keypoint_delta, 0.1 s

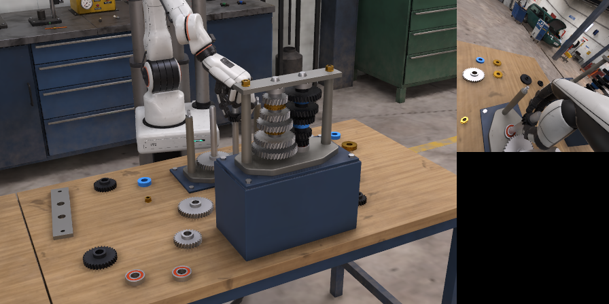R 5 684 1737, 0 100 0, 91 0 -41, 28, tips 22 40 176, 34 89 178, 9 90 178, -14 61 79, -31 59 72. Base. Camera 1676, -1 43 91, 100 2 0

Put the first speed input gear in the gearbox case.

R500506501514499493487499505t503529491i497485495m500486494r500500499l501500500 B500500500
